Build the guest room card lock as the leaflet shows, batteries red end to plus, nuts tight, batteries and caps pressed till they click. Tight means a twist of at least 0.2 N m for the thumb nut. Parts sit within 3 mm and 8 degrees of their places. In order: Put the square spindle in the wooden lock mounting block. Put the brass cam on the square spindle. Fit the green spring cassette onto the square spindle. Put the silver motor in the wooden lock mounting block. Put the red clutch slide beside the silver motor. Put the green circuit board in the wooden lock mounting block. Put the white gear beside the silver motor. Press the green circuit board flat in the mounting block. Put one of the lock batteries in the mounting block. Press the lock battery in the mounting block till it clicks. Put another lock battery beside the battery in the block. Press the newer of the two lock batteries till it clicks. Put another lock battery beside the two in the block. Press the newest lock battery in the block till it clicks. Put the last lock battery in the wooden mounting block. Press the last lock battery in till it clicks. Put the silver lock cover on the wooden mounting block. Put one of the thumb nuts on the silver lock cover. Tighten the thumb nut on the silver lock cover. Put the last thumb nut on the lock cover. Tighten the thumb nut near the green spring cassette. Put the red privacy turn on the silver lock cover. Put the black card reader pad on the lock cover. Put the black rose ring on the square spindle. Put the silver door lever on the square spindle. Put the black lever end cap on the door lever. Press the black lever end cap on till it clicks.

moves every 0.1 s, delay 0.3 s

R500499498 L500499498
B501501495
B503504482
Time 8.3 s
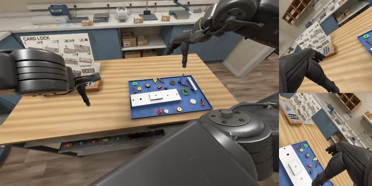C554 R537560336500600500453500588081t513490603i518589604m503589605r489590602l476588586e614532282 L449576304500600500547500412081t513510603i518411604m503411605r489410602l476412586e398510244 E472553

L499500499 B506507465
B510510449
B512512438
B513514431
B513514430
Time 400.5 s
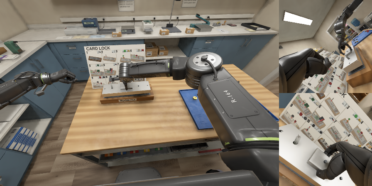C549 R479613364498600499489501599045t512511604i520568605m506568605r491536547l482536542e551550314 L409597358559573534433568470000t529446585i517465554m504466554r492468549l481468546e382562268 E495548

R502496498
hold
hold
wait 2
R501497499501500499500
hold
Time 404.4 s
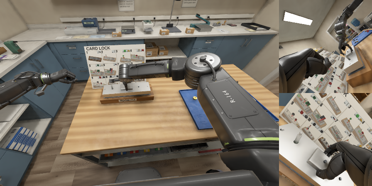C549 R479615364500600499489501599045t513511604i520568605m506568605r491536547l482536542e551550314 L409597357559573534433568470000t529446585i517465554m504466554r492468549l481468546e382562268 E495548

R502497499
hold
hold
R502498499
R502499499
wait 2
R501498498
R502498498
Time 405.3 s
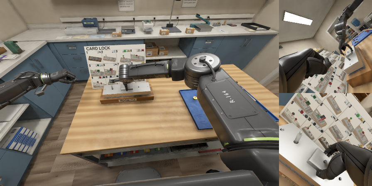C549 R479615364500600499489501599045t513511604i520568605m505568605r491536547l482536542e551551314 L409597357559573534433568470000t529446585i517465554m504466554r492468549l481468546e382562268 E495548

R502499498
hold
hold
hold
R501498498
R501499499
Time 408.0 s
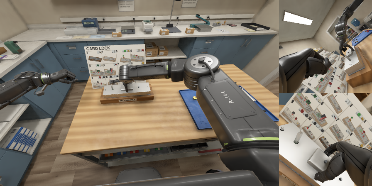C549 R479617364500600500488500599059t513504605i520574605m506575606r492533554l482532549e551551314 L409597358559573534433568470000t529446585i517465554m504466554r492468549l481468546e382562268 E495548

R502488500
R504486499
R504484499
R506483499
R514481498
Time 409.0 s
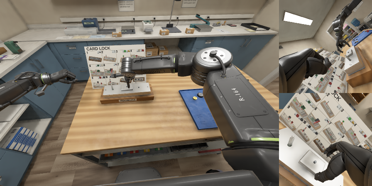C549 R484607365500600500488500599058t513504605i520574605m506575606r492533556l482532550e555546314 L409597358559573534433568470000t529446585i517465554m504466554r492468549l481468546e382564268 E495548

R511494499
R508496499
R505497500
hold
hold
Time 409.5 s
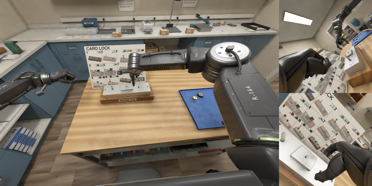C549 R491602364500600500488500599058t513504605i520574605m506575606r492533556l482532550e563542312 L409596358559573534433568470000t529446585i517465554m504466554r492468549l481468546e382563268 E495548

hold
R518499496500503500500t500502500i500498500m500497500
R536500493500506500500t500507500i500492500m500492500
R552501491500509500500t500507500m500492500e539496491
R558502491500510500500t500506500i500497500m500497499r500500499e542496488
R559502492500510500500t500500499i500499500m500498500r500501500e541497486
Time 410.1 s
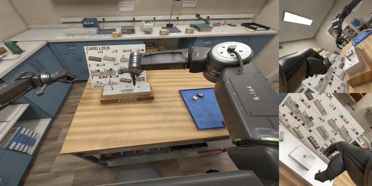C549 R492602364500600500489501599058t513504605i520574605m506575606r492533556l482532550e564542312 L409597358559573534433568470000t529446585i517465554m504466554r492468549l481468546e382563268 E495548

R557502492500510500500t500504500i500496500m500496500e540500485
R556502493500510500500t500504500e539501483
R556502493500511500500t500502500i500499500m500499500e538502482
R557503493500511500500t500511499i500495500m500495499r500500499l501501499e537503480
R558503493499511500500t500501500i500499500m500499500r500499500l501500500e536504479
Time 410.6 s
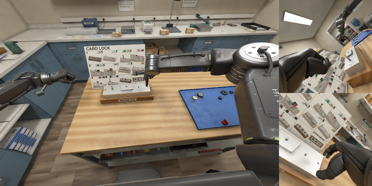C549 R513603362500600500502500600043t513511604i520567605m506567605r492534555l482532550e581540307 L409597358559573534433568470000t529446585i517465554m504466554r492468549l481468546e382563268 E495548

R559504489499513500500t500505499i500496499m500496499e536504476
R560504485499515500500t500497500i500501500m500501500
R561506481500517499500
R562506479500518499500
R561506478500518499500
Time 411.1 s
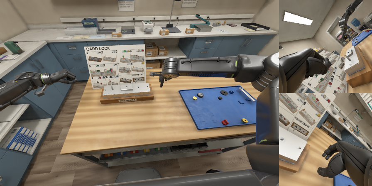C549 R534604359499600500515500599032t513518604i520562605m506562605r492534555l482533550e597542298 L409597358559573534433568470000t529446585i517465554m504466554r492468549l481468546e382564268 E495548

R560506478500518500500e529508467
R559506477499519500500e529507465
R559505476499519500500e526508464
R560505476499519499500
R560506476500518499500
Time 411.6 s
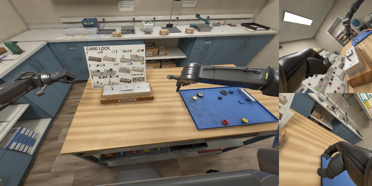C549 R561606351499600501540500591034t513516604i520563605m506563605r492533556l483532550e612545285 L409597358559573534433568470000t529446585i517465554m504466554r492468549l481468546e382564268 E495548

R560506477500518499500
R560506477500518499500
R560504477500519499500e514506463 Le501501503
R559503476499519499500e512501465 Le501501501
R553502480500517500500e509503469
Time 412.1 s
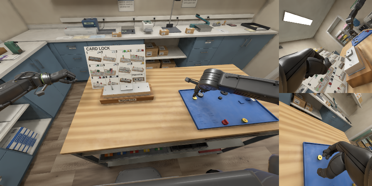C549 R584609342500600500562500578034t513516604i520563605m506563605r492533556l483532550e622550269 L409597358559573534433568470000t529446585i517465554m504466554r492468549l481468546e382564268 E495548

R536503486e506505479
R519502493
hold
hold
R500499499
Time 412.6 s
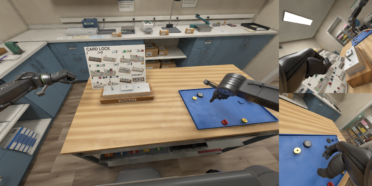C549 R607611334499600500579500561034t513516604i520563605m506563605r492533556l483532550e627553255 L409597358559573534433568470000t529446585i517465554m504466554r492468549l481468546e382564269 E495548

hold
hold
hold
hold
R499500500
hold
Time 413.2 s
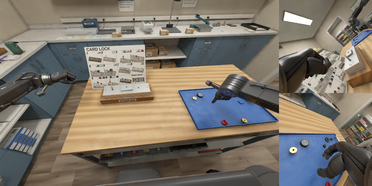C549 R608611334500600500580500560034t513516604i520563605m506563605r492533556l483532550e627554254 L409597358559573534433568470000t529446585i517465554m504466554r492468549l481468546e382564269 E495548

hold
hold
R517503496
R535506494
R551509491e505517471
R557510490e504513473
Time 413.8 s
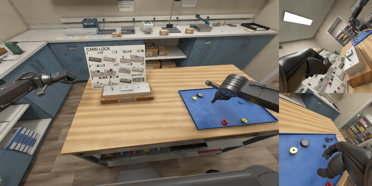C549 R608612334500600500580500560034t513516604i520563605m506563605r492533556l483532550e627554254 L409597358559573534433568470000t529446585i517465554m504466554r492468549l481468546e382564269 E495548

R558510488500500500500e503506475
R558509488
R557508487
R555507486500501500500
R544507482501507499500
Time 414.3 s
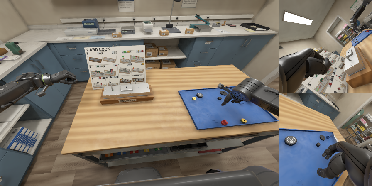C549 R623615332499600500580501560034t513516604i520563605m506563605r492533556l483532550e628560244 L409598358559573534433568470000t529446585i517465554m504466554r492468549l481468546e382565269 E495548

R532508479501514499500
R522508477501520499500
R518508476500522500500
R517508476500523500500
R516509477499522500500
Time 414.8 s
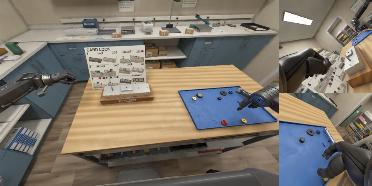C549 R645619326499600500582501558034t513516604i520563605m506563605r492533556l483532550e628562237 L409598358559573534433568470000t529446585i517465554m504466554r492468549l481468546e382565269 E495548

R513509481500519499500e501495502
R508510486500514499500
R504510490500511499500
R500510493500509500500
R500510495500507500500
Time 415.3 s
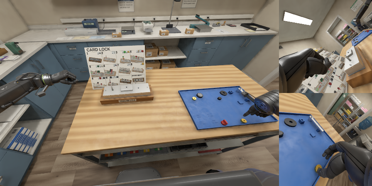C549 R653623316499600501596501528034t513516604i520563605m506563605r492533556l483532550e628562235 L409598358559573534433568470000t529446585i517465554m504466554r492468549l481468546e382565269 E495548

R499509496
R500508497
R500507498
hold
hold
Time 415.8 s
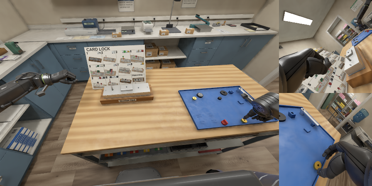C549 R654627314500600501599500516034t513516604i520563605m506563605r492533556l483532550e629560236 L409598358559573534433568470000t529446585i517465554m504466554r492468549l481468546e382564269 E495548

hold
R500500499
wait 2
R499502499
R499505499499499500500
R500507500
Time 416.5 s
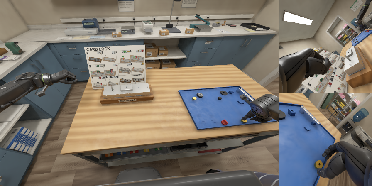C549 R654629313500600501599500516034t513516604i520563605m506563605r492533556l483532550e629560237 L409598358559573534433568470000t529446585i517465554m504466554r492468549l481468546e382564269 E495548

R500508500
R501507500
R500506499
R500506498
R500506498
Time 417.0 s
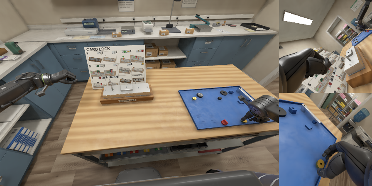C549 R654632314499600500599501516034t513516604i520563605m506563605r492533556l483532550e629560238 L409598358559573534433568470000t529446585i517465554m504466554r492468549l481468546e382564269 E495548

R500505498
R500504498
hold
R499502499
hold
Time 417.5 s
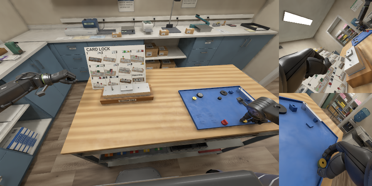C549 R654634313499600500599501516034t513516604i520563605m506563605r492533556l483532550e629560239 L409598358559573534433568470000t529446585i517465554m504466554r492468549l481468546e382564269 E495548

hold
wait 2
Rt500504501i500495500m500496501
hold
Rt500505500i500494500m500495500
Rt500506500i500494500m500494500
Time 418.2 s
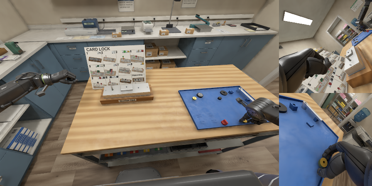C549 R654635313500600500599501516034t513516604i520563605m506563605r492533556l483532550e629559240 L409598358559573534433568470000t529446585i517465554m504466554r492468549l481468546e382564269 E495548

Rt500506500i500494500m500494500
Ri500496500m500494500
Rt500503499i500497499m500498499
Rt500509497i499495498m499497498r500501498l500501499
Rt501514496i499493498m499495497r500500497l500500498
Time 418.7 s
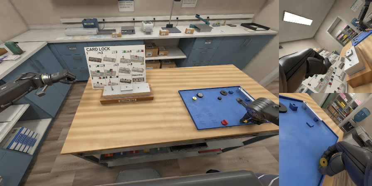C549 R654635313500600500599501516021t513522605i520555606m506556606r492533556l483532550e629559240 L409598358559573534433568470000t529446585i517465554m504466554r492468549l481468546e382564269 E495548

Rt501515495m500494497
R500499499t502514496i499492498m500493498r500500498l500500498
Rr500500498l501500498
Rr500500498
Rm500493497r500500498l500500498
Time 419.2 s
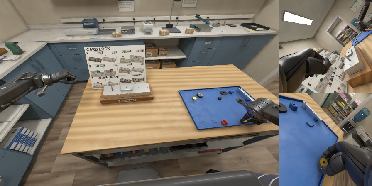C549 R654635313499600500599501516019t513523604i520554606m505555605r492534553l482533548e629559240 L409598358559573534433568470000t529446585i517465554m504466554r492468549l481468546e382564269 E495548

hold
Rr500500498l500500498
hold
R500497499
R500495498t501514496r500501498l500501499
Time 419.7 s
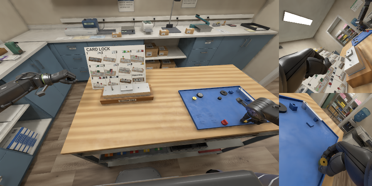C549 R654635313499600500599501516019t513523604i520554606m505554605r492534551l482533546e629559240 L409598358559573534433568470000t529446585i517465554m504466554r492468549l481468546e382564269 E495548

R500493499
R500493499
R500492500
R500491500
R500489500
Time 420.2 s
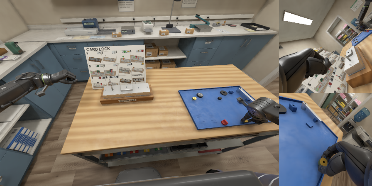C549 R654634313499600500599501516019t513523604i520554606m505554605r492534548l482534544e629560239 L409598358559573534433568470000t529446585i517465554m504466554r492468549l481468546e382564269 E495548

R500488500
R500488500
R500488500
hold
hold
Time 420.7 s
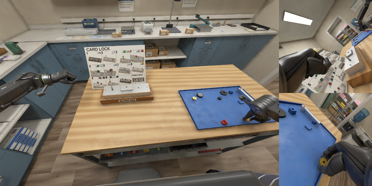C549 R654630314499600500599501516019t513523604i520554606m505554605r492534548l482534544e629559238 L409598358559573534433568470000t529446585i517465554m504466554r492468549l481468546e382564269 E495548

hold
hold
R496494504500493500500
R492490508500487500500
R488487510500482500500
R487487510501480500500
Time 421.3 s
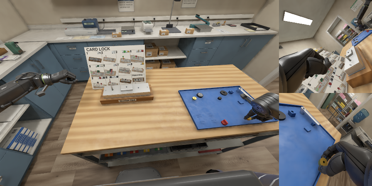C549 R654628314499600500599501516019t513523604i520554606m505554605r492534548l482534544e629559237 L409598358559573534433568470000t529446585i517465554m504466554r492468549l481468546e382564269 E495548

R486487511501479500500
R487486512501479500500
R487486512500479500500
R488486513500479500500
R488487513500479500500
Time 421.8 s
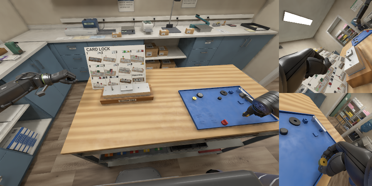C549 R650624318500600500592500538019t513523604i520554606m505554605r492534548l482534544e629559235 L409598358559573534433568470000t529446585i517465554m504466554r492468549l481468546e382564269 E495548

R486486513501479500500
R474487514501478500500
R461487516501477500500
R451489517500477500500
R447490518500476500500
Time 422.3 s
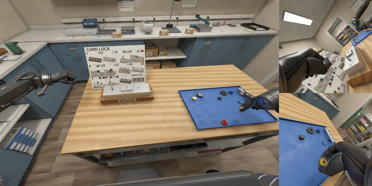C549 R645618323500600499577500563019t513523604i520554606m505554605r492534548l482534544e628559234 L409598358559573534433568470000t529446585i517465554m504466554r492468549l481468546e382564269 E495548

R444491519500476501500
R443491520500476501500
R442490519500476501500
R442489518500476501500
R443489517500476500500t500513496i498491497m500494498r500501499l500501499
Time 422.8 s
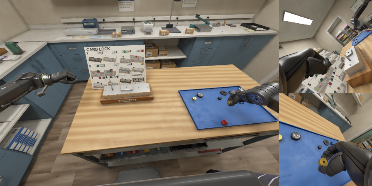C549 R627614331500600500553500585019t513523604i520554606m505554605r492534548l482534544e629558237 L409598358559573534433568470000t529446585i517465554m504466554r492468549l481468546e382564269 E495548

R443489518500476500500
R444489519501476501500
R443490519501476501500
R442490519500476501500
R441491518500476500500
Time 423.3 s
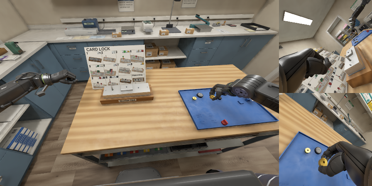C549 R604610339501600499522501598019t512523604i520554605m505554605r492535547l482535543e628556247 L409598358559573534433568470000t529446585i517465554m504466554r492468549l481468546e382564269 E495548

R442491518500476500500t502514497i499492498r499501500e487491541 Le501501501
R444491518500476501500e486490540
R451492516500477501500e485490536
R458495514501477501500
R463497511501477500500
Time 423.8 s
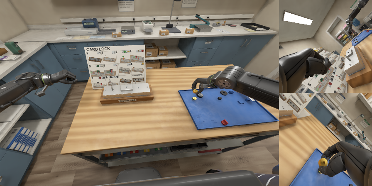C549 R581607347500600499488501599019t512523604i520554605m506554605r492535547l482535543e625554261 L409598358559573534433568470000t529446585i517465554m504466554r492468549l481468546e382564268 E495548

R465498510501477501500
R466499509500477501500t503514496
R467499510500477501500
R467499511501477500500
R466499511501477500500
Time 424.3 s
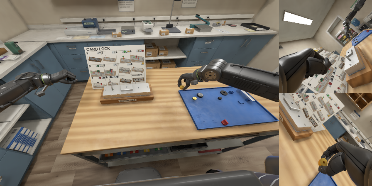C549 R563605353500600500456501590019t512523605i520554606m506554605r491536547l482535543e620551274 L409597358559573534433568470000t529446585i517465554m504466554r492468549l481468546e382564268 E495548

R465498511501477500500
R464498511500476500500e475499530
R464499510500476501500
R465500510500477501500
R466501510500477500500
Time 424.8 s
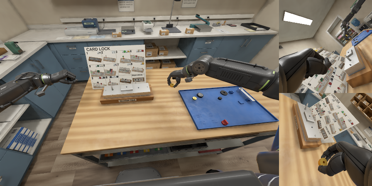C549 R551605357500600500432501573019t513523605i520554606m506554605r491536547l482535543e613551284 L409597358559573534433568470000t529446585i517465554m504466554r492468549l481468546e382564268 E495548

R467501511501477500500
R466499511501477500500
R465499510500477501500
R465498510500477500500
R466499509500477500500
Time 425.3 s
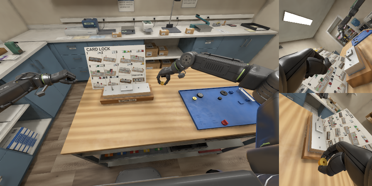C549 R535605363501600499410501544019t514523605i520554606m506554605r491536547l482535543e602553296 L409598358559573534433568470000t529446585i517465554m504466554r492468549l481468546e382564268 E495548

R470503506501479500500e461506521
R475508503501482501500
R479510501501484501500
R481510500501485500500
R487507500
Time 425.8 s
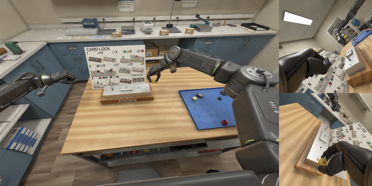C549 R521605367501600499401501513019t514523605i520554606m506554605r491536547l482535543e587556306 L409598358559573534433568470000t529446585i517465554m504466554r492468549l481468546e382564268 E495548

R493503499500494500500t500514496
hold
hold
hold
hold
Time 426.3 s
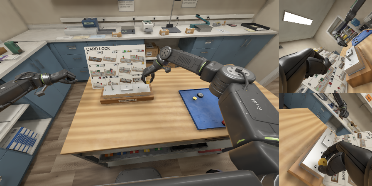C549 R514608368500600500400500495019t513523605i520554606m506554605r491536547l482535543e577559310 L409597358559573534433568470000t529446585i517465554m504466554r492468549l481468546e382564268 E495548

R501500499
R501501499
R502504499
R502506499
R501508499
R500508499
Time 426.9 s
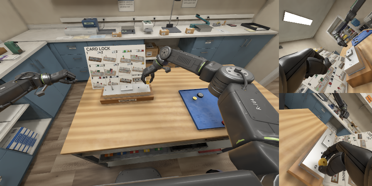C549 R514608368500600500400500494019t513523605i520554606m506554605r491536547l482535543e577559310 L409597358559573534433568470000t529446585i517465554m504466554r492468549l481468546e382564268 E495548

R500508498
R501506497
R501505497
R501504497
R501502498t502514496i498491497
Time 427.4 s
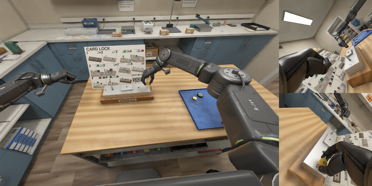C549 R514612368500600499400500494019t512523605i520554606m506554605r491536547l482535543e576560310 L409597358559573534433568470000t529446585i517465554m504466554r492468549l481468546e382564268 E495548

hold
hold
hold
hold
hold
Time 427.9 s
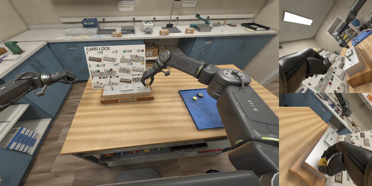C549 R514613368500600500400500494019t513523605i520554606m506554605r491536547l482535543e577561310 L409597358559573534433568470000t529446585i517465554m504466554r492468549l481468546e382564268 E495548

R502499498
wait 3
R502500499
hold
R502501499
hold
hold
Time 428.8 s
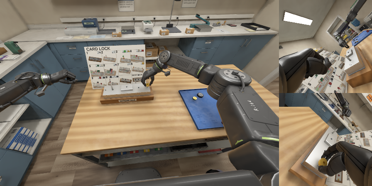C549 R514613368500600500400500494019t513523605i520554605m506554605r491536547l482535543e577561310 L409597358559573534433568470000t529446585i517465554m504466554r492468549l481468546e382564268 E495548

R501500499
R501501499
hold
R500501499
R500501499
hold
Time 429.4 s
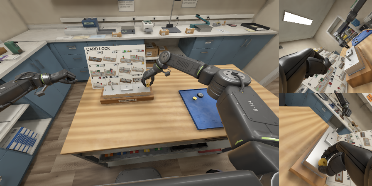C549 R514614368500600500400500494019t513523605i520554605m506554605r491536547l482535543e577562310 L409597358559573534433568470000t529446585i517465554m504466554r492468549l481468546e382564268 E495548

R501501498
hold
hold
hold
R501500499
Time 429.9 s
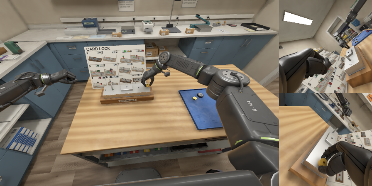C549 R514615368500600500400500494019t513523605i520554605m506554605r491536547l482535543e577562310 L409597358559573534433568470000t529446585i517465554m504466554r492468549l481468546e382564268 E495548

hold
R501501499
hold
R501501498
hold
hold
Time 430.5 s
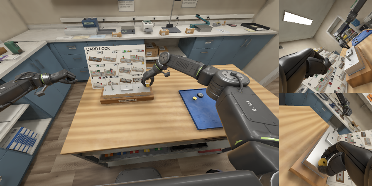C549 R514615368500600500400500494019t513523605i520554605m506554605r491536547l482535543e577562310 L409597358559573534433568470000t529446585i517465554m504466554r492468549l481468546e382564268 E495548

R500500498
hold
hold
hold
hold
